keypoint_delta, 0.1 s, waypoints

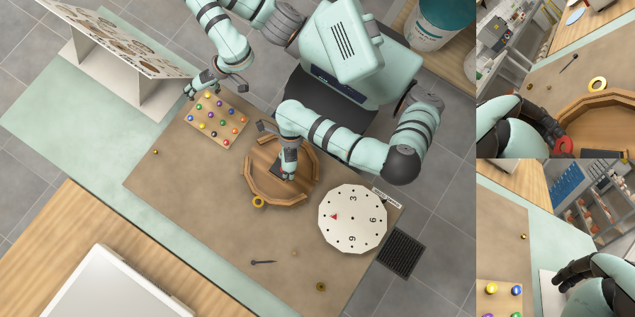R -82 1147 480, 0 100 0, -97 0 -25, 61, tips 13 3 105, 17 76 105, 3 76 105. L 148 1191 271, 0 100 -1, -15 1 99, 15, tips 12 -26 104, 17 -55 105, 3 -53 105. Base. Camera 1289, 1 97 24, 100 -1 0

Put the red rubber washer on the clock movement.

R501500500495500497504500500t500500500i500500500m500500500 L498504511502500490497501518t501484495i500511497m500505498 B500499499
